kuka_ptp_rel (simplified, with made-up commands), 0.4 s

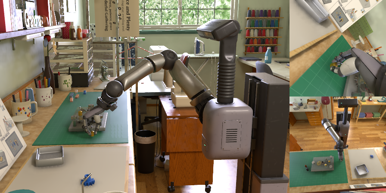R joints 146 23 33 98 -73 -41 57, 568 -94 34, 0 0 -100, 100 0 0, 8, tips 13 27 104, 20 47 105, 6 48 105, -8 36 47. Torso joints 646. Base. Camera 427 1211 496, -6 -97 -23, -100 6 0

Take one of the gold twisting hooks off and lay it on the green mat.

PTP_REL {A1 -0.51, A2 -0.29, A3 -0.43, A4 0.39, A5 -1.01, A6 0.85, A7 1.17}
GRIP(0.0)
